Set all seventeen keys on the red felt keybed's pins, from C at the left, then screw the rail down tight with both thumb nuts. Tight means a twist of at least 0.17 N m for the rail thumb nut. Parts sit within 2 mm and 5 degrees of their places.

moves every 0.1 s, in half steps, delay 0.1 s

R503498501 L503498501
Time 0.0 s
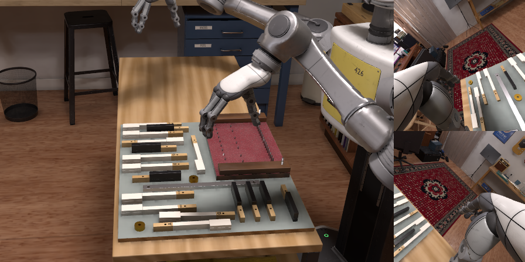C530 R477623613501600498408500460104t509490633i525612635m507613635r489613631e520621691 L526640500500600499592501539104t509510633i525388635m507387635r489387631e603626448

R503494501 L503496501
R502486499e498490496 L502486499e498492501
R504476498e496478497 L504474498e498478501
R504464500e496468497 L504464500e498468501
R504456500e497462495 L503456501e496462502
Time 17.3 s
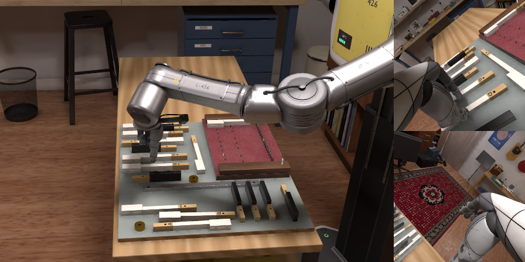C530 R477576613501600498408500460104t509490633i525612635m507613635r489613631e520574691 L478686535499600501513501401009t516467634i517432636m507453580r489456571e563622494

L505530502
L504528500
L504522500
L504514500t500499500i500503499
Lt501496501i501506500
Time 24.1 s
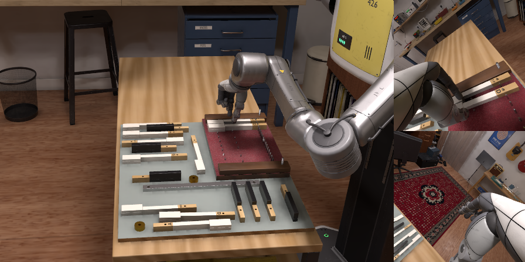C530 R477576614501600498408500460104t509490633i525612635m507613635r489613631e519574691 L532681582497600502539503408009t516467634i516431635m507453578r489457571e581644482

L460500448500428500500
L458500449498428501500
L458500449498428501500
L458500449498428501500
L459500446498428501500
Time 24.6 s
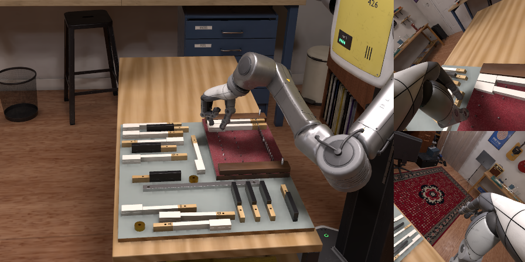C530 R477576613501600498408500460104t509490633i525612635m507613635r489613631e520574691 L521680569497600500588502453009t516467634i516431635m506453580r489456571e589654485

L460500448498430501500
L463506453498436501500
L471514461498446501500
L484522474498466501500
L495528489498484501500
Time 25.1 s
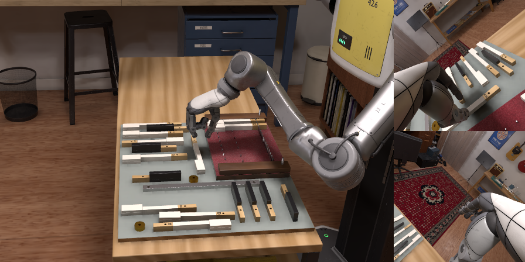C530 R477576613501600498408500460104t509490633i525612635m507613635r489613631e519574691 L510682557499600499599501511009t516467634i516431635m506453580r489456571e588661494

L500518496
hold
hold
L501512497
L500526496
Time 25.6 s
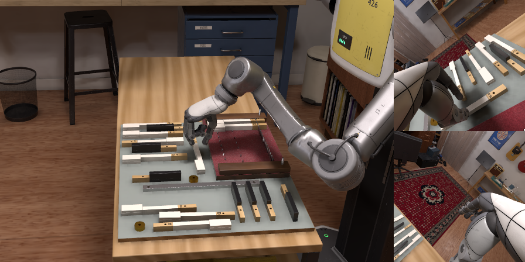C530 R477576613501600498408500460104t509490633i525612635m507613635r489613631e519574691 L509686555498600498598502518009t516467634i516431635m506453580r489456571e589662496

L503534496
L504532498
L502524499e504502498
L502514499t500499500i500502500
L502506499t501496500i501505500
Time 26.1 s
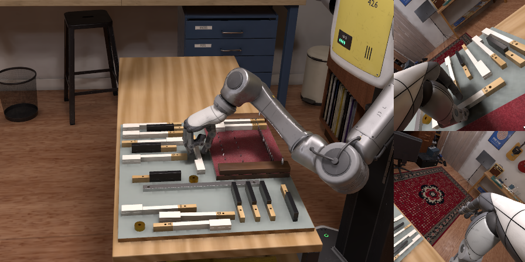C530 R477576613501600498408500460104t509490633i525612635m507613635r489613631e519574691 L509694555499600498598502518009t516467634i516431635m506453580r489456571e592664496

hold
Lt501496500i501505500
L504498498t501496500i500505500
Lt501496500i500505500
Lt500498499i500503499
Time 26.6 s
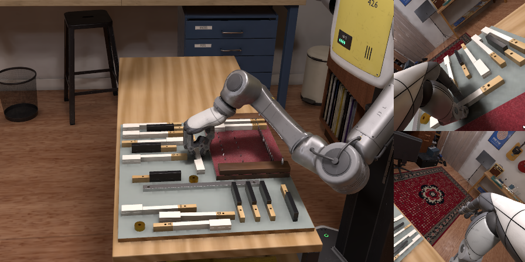C530 R477576613501600498408500460104t509490633i525612635m507613635r489613631e519574691 L509695555498600498598502518002t516463634i518437636m506453580r489456571e592665496

Lt500493498i501508497m500500498r500500498
Lt501488496i502512495m500500496r500500497
Lt501487496r500500497
Lt501486496i502512496m500500497r500500497
L502492499t501487496m500500497r500500497
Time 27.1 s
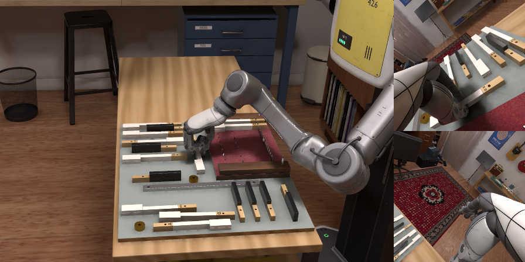C530 R477576613501600498408500460104t509490633i525612635m507613635r489613631e519574691 L509695555498600498598502518001t516463634i517439635m506453577r489456569e592665496

L502482499t501487496m500500497r500500497
L502462499t501487496m500500497r500500497
L504444500500502500500t501487496m500500497r500499497
L515434508500516500500t501487496m500500497r500499497
L524438518500534500500t501487496m500500497r500499497
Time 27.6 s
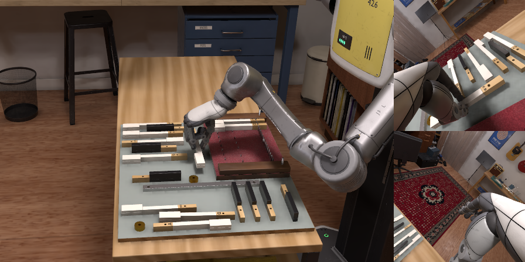C530 R477576613501600498408500460104t509490633i525612635m507613635r489613631e519574691 L509687555498600499598502518000t516462634i517439636m507452573r489456564e590663495

L535460528500550500500t501487496m500500497r500499498e494470463
L543486535499562498500t500487496m500499497
L546498538500566500500t500487496r500498499
L545498539501566502500t500487496
L546498538500568500500t500487496
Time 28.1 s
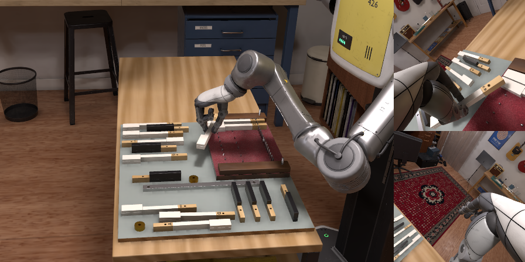C530 R477576613501600498408500460104t509490633i525612635m507613635r489613631e519574691 L518679562497600498596502471001t516462634i517439636m507451568r489454561e590656486

L546500538502568499500t500487496
L546500538502568499500t500487496
L546500538502568499500t500487496
L546498538502568499500t500487496
L544500537502566499500t500487496
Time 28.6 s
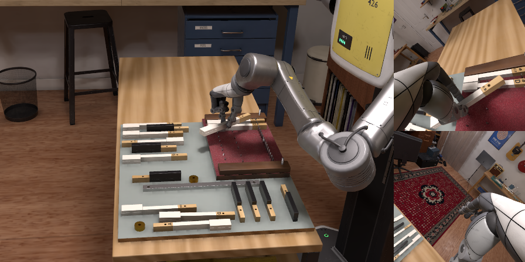C530 R477576613501600498408500460104t509490633i525612635m507613635r489613631e519574691 L529679572496600499560502420001t516462634i517439636m507451568r489453560e588648479

L539504532504558498500t500487496
L532508527504548498500t500487496
L521516517502528499500t500487496
L511520508502512499500t500487496
L507514501t500487496
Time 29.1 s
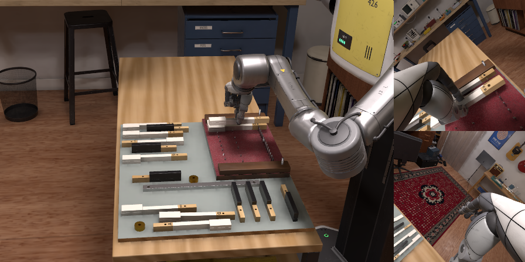C530 R477576613501600498408500460104t509490633i525612635m507613635r489613631e519574691 L537681579496600502517503402001t516462634i517439636m507451568r489453560e582640478

L504504500502502499500t500487496
Lt500487496
Lt500487496
Lt500487496
L502504499t500487496
L502508499501498502500t500487496
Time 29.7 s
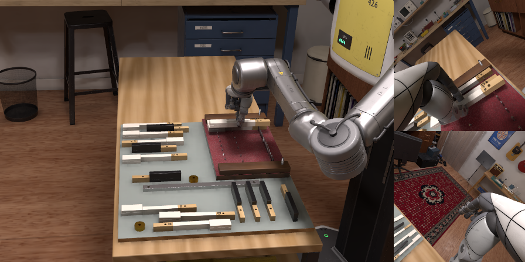C530 R477576613501600498408500460104t509490633i525612635m507613635r489613631e519574691 L538683580497600503515504401001t516462634i517439636m507451568r489453560e582641479

L502510499t500487496i502513495
L502508499t500487496
L502508499501500497500t499487496
L502510499t499487496
L503510501500502500500t499487496
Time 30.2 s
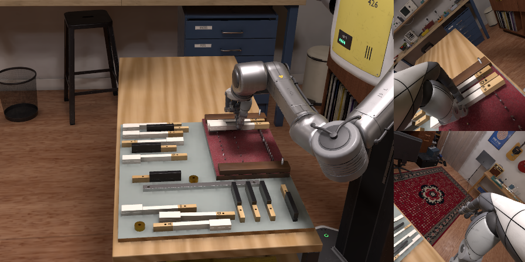C530 R477576613501600498408500460104t509490633i525612635m507613635r489613631e519574691 L538686580497600504516504401001t516462634i517439635m507451568r489453560e583642479

L503508501501504502500t499487496
L502508499501502497500t499487496
L502508499500500496500t499487496
L502504499501500497500t499487496
Lt499487496
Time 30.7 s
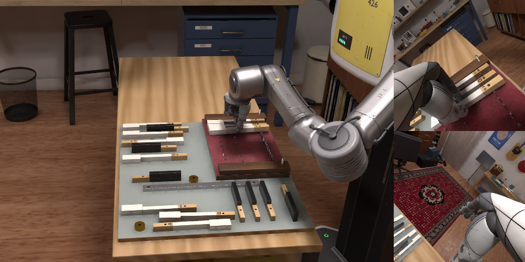C530 R477576613501600498408500460104t509490633i525612635m507613635r489613631e519574691 L538689580499600504514504401001t516462634i517439635m507451568r489453560e583643480

Lt499487496
Lt499487496
Lt500490497i502509497
Lt500497499i501503499
Lt500501500i500499500
hold
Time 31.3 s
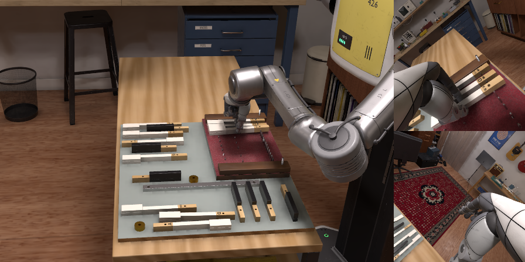C530 R477576613501600498408500460104t509490633i525612635m507613635r489613631e519574691 L537689580500600504514504401001t516463634i518438636m507451568r489453560e583643480

Lt500501500
Lt500501500i500499500
Lt499503500i499497500
Lt499503500i499496500
Li499497500
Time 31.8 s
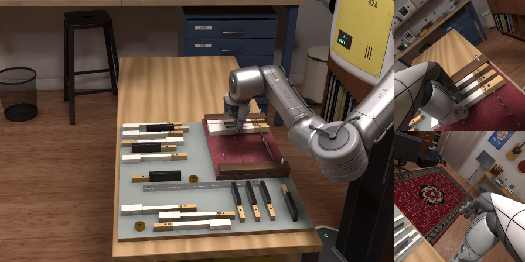C530 R477576613501600498408500460104t509490633i525612635m507613635r489613631e519574691 L537689580500600504514504401005t516465634i517437636m507451568r489453560e583643480

Lt500500499
Li499498500
L504494498t500501500i499496500m500499503r500502504
L502486499t500501501i499495500m500502507r500501505
L496470502m500501505r500501506
L484458503i500499500m500501507r500501506
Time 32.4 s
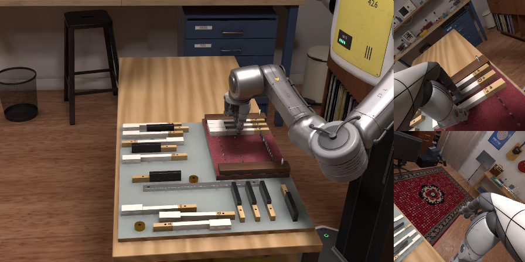C530 R477576613501600498408500460104t509490633i525612635m507613635r489613631e519574691 L537688580499600504514504401010t516468634i516431635m507451571r489455563e583642480

L451462508497500504500i500501500m500500506r500501505
L416474513496500506500r500502504
L398486517497500508500
L393494517498500510500i500501500m500500502
L392496515499500512500m500500501
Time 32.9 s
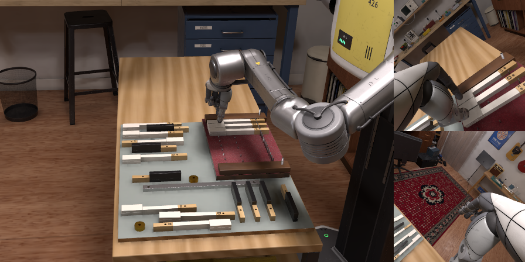C530 R477576613501600498408500460104t509490633i525612635m507613635r489613631e520574691 L520681583496600502514503401010t516468635i516431635m507453579r489457571e572634487

L390496516499500512500
L390496516496500511500
L390498514496498511500
L390500514497498512500
L392500515497500512500
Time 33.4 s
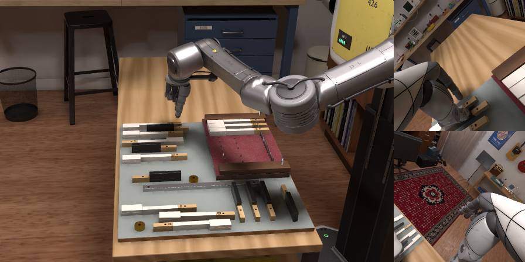C530 R477576613501600498408500460104t509490633i525612635m507613635r489613631e519574691 L489680587489599500514501401009t516468635i516431635m507453580r489457571e560627506

L407506513497500512500
L428514511e477464603
L460520505499498507500e483470572
L487520500e492484539
L500514496
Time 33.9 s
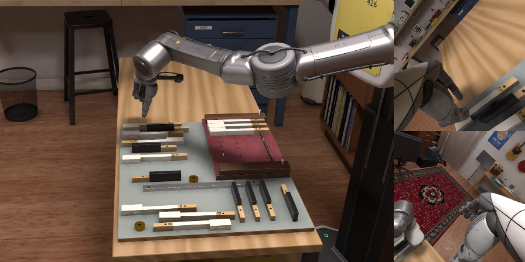C530 R477576614501600498408500460104t509490633i525612635m507613635r489613631e519574691 L466684591483599498514501401009t516468635i516431635m507453580r489457571e552619530

L503504496499500503500
hold
hold
hold
hold
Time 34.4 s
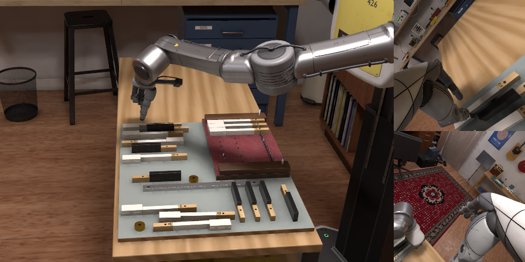C530 R477576613501600498408500460104t509490633i525612635m507613635r489613631e519574691 L465686591481598498514500401009t516468635i516431635m507453580r489457571e552618532

L507496497
hold
L507496497
hold
hold
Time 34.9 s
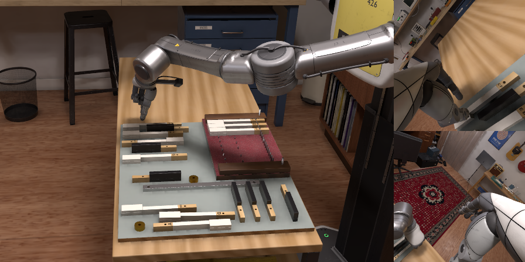C530 R477576613501600498408500460104t509490633i525612635m507613635r489613631e519574691 L466686591481598498514500401009t516468635i516431635m507453580r489457571e552618531

hold
L505510497e497498521
L505524496502500499500e496496530
L504530498e498498538
L504528498e501500539
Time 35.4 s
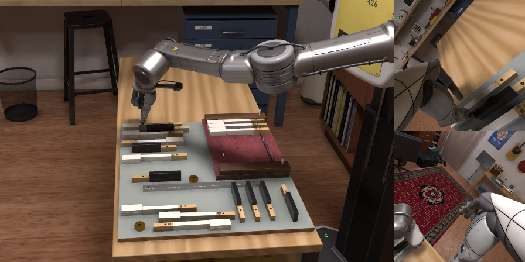C530 R477576613501600498408500460104t509490633i525612635m507613635r489613631e519574691 L466690590482598498514501401009t516468635i516431635m507453580r489457571e552618532

L506518499
L507510497t501497500i500502500
L508504498t501494500i500505500
Lt501494500
L506496499t501494500i501505500
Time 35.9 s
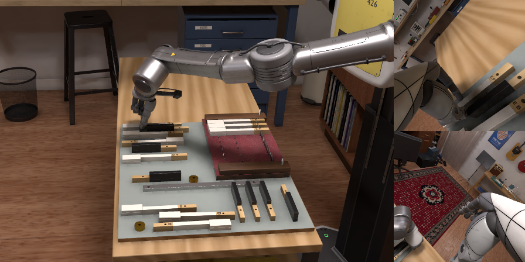C530 R477576613501600498408500460104t509490633i525612635m507613635r489613631e519574691 L465695590482598499514501401004t516464635i517434636m507453580r489457571e552619537

Lt501494500i501505500
Lt500498499i500502499
Lt501493497i501506498m500500499r500500499
Lt501488495i501510496m500500496r500500497
Lt501486495i502513495
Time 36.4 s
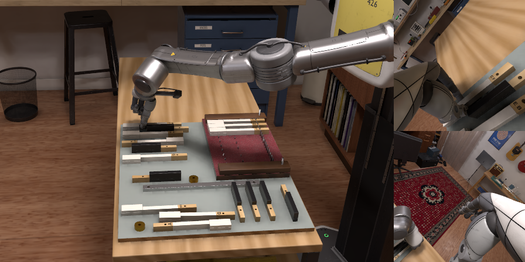C530 R477576613501600498408500460104t509490633i525612635m507613635r489613631e519574691 L465695590482598499514501401000t517461634i517437635m507453580r489457570e552619537

L507488497t501487496m500500497r500500497
L507478497t501488496m500500497r500500497
L508460498t501488496i502512496m500500497r500500497
L513442499t501487496m500500497r500500497e489464467
L532432492t501487496m500500497r500499497e493452428
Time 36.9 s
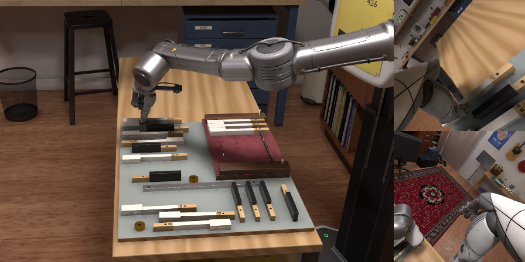C530 R477576613501600498408500460104t509490633i525612635m507613635r489613631e519574691 L466689590482598498514501401000t517461634i517437635m507453574r489457565e552617533

L559436486t501487496m500500497r500499497e499450399
L591460478t501488496m500500497r500499497e512458384
L613486474504500498500t501488496m500500497r500499498e523468388
L622498472t501488496m500500497e530476398
L620500473t501488496m500499498r500498499
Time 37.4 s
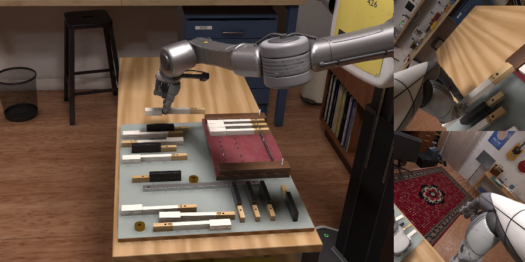C530 R477575613501600498408500460104t509490633i525612635m507613635r489613631e519574691 L486678585481598499514502401000t517460634i517437635m507452570r489455561e554603505

L620502473t501488496
L621500475501500497500t501488496m500499499
L619500476t501488496
L616502475504500498500t501488496
L604506478t501488496
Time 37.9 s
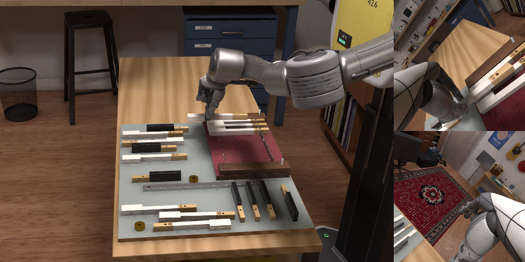C530 R477576613501600498408500460104t509490633i525612635m507613635r489613631e520574691 L518678578481598499515502401000t517460634i517437635m507451568r489453560e564603482

L584512481501500497500t501488496
L550520490t501488496
L522524496t501488496
L506516499t501488496
Lt501488496
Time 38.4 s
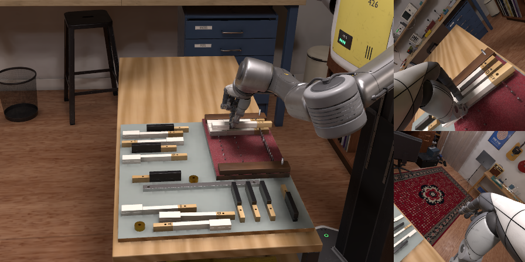C530 R477576613501600498408500460104t509490633i525612635m507613635r489613631e520574691 L533683575482598500515503401000t517460634i517437635m507451568r489453560e574612472

Lt501488496
L504498498t501488496
Lt501488496
Lt501488496
L502500499t501488496
L500500500t501488496
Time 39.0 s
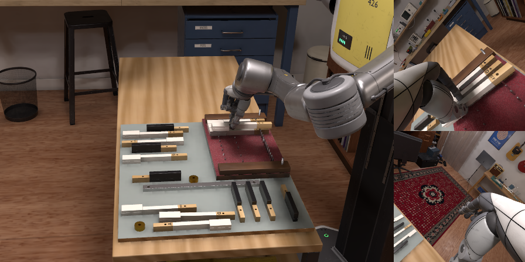C530 R477575613501600498408500460104t509490633i525612635m507613635r489613631e520574691 L533683575482598500515503401000t517460634i517437635m507451568r489453560e574612472

Lt501488496
Lt501488496
Lt501488496
Lt501488496
L502502499502498499500t501488496
L501508497505498496500t501488496
L501510497505500496500t500488496
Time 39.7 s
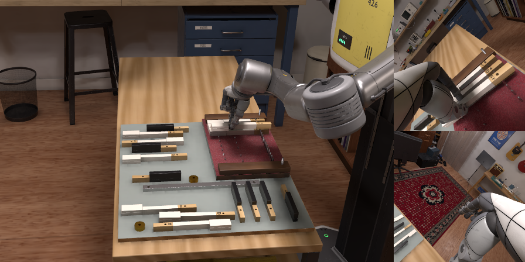C530 R477576613501600498408500460104t509490633i525612635m507613635r489613631e520574691 L532684575482598501515504401000t517460634i517437635m507451568r489453560e574613473

L501508497t500488496
L502508499t500488496
L504510498502500499500t500488496
L502510499501502497500t500488496
L501506502499502494500t500488496
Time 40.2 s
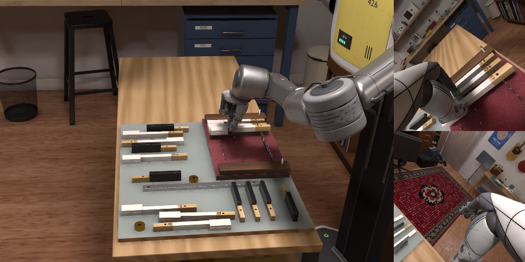C530 R477576613501600498408500460104t509490633i525612635m507613635r489613631e520574691 L532687575485599503515506401000t517460634i517437635m507451568r489453560e574614472

L501502502500502496500t500488496
L503500501501502497500t500488496
Lt500488496
Lt500488496
Lt500488496
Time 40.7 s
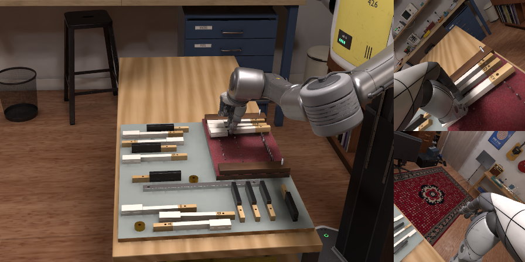C530 R477576613501600498408500460104t509490633i525612635m507613635r489613631e520574691 L532688575488599504514505401000t517460634i517437635m507451568r489453560e572612474

Lt500494498i501506498
Lt500501500i500501500
Li500499500
hold
L502500499t500500499i500498500
hold
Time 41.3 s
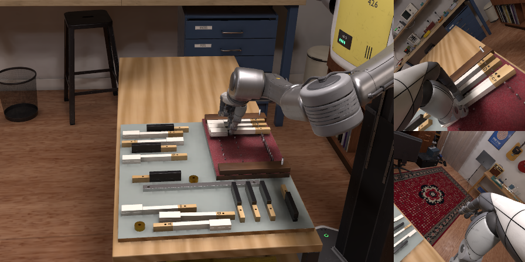C530 R477576613501600498408500460104t509490633i525612635m507613635r489613631e520574691 L532688575488599504514505401003t516463634i517436635m507451568r489453560e572612474

Lt499502500i499496500
Li499496500
L502496499t500503500i499494500
L504490500
L498478496t500502500i500499500m500500502r500501503
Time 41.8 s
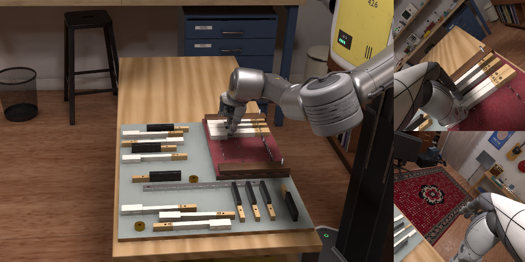C530 R477576613501600498408500460104t509490633i525612635m507613635r489613631e520574691 L532688575488599504514505401007t516465634i516432635m507451568r489453560e572612474

L484464490i500501500m500503505r500502506
L457464474499500498500m500501506r500503507
L425480453497500495500m500502506r500502507
L402492442497500495500m499500507r500501505
L392494438497500495500
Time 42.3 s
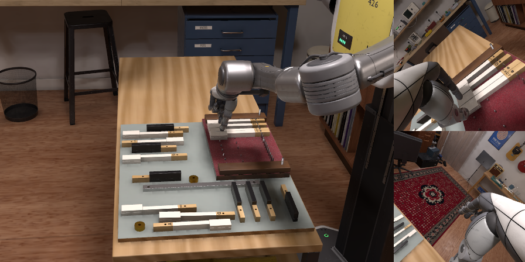C530 R477575613501600498408500460104t509490633i525612635m507613635r489613631e520574691 L522681570490599503514504401009t516467634i516431635m507453573r489457568e569599475

L389496437497500493500m499499504
L392496438497500493500r500500501
L400500441497500495500m500499502
L415508449497500495500
L441518463
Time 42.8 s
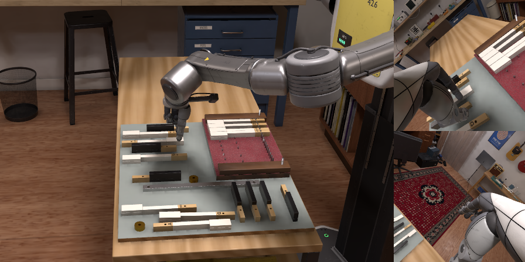C530 R477576613501600498408500460104t509490633i525612635m507613635r489613631e520574691 L492681553497600501514502401009t516467634i516431635m506453579r489457571e563603484

L472528482
L492524493e489514525
Le493504514
hold
hold
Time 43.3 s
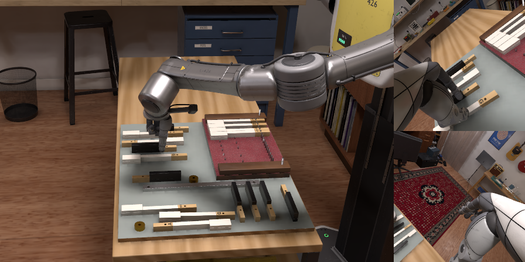C530 R477576613501600498408500460104t509490633i525612635m507613635r489613631e520574691 L483686548498600501514501401009t516467634i516431635m507453580r489457571e560608491

hold
L504510498499500498500
L503524496501500497500
L503530496
L504528498
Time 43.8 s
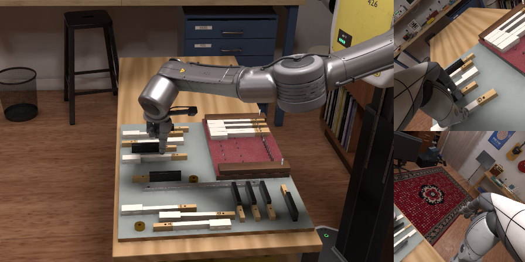C530 R477576613501600498408500460104t509490633i525612635m507613635r489613631e520574691 L483689548499600500514501401009t516467634i516431635m507453580r489457571e560610493

L504520498
L504512498t500499500
L504506500t501496500i500503500
hold
Lt500496500i500504500
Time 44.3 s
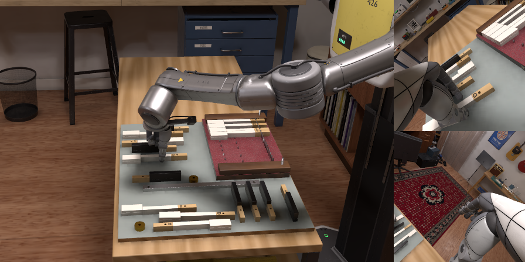C530 R477576613501600498408500460104t509490633i525612635m507613635r489613631e520574691 L483694548499600501514501401008t516466634i516431635m507453580r489457571e560614494

Lt500496500i500504500
Li500504500
Lt500498500i500504500
Lt500497499i500503499
Lt500492497i501507497m500500497r500500498
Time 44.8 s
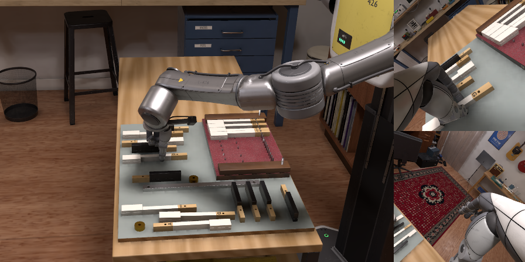C530 R477576613501600498408500460104t509490633i525612635m507613635r489613631e520574691 L483694548499600501514501401002t516462635i517436636m507453580r489457571e560614494

Lt501487496i502511496r500500497
L504496498t501488496i502511496m500500496r500500497
L504490498t501488496m500500497r500500497
L504480500t501489496m500500497r500500497
L504464500t501489496m500500497r500500497
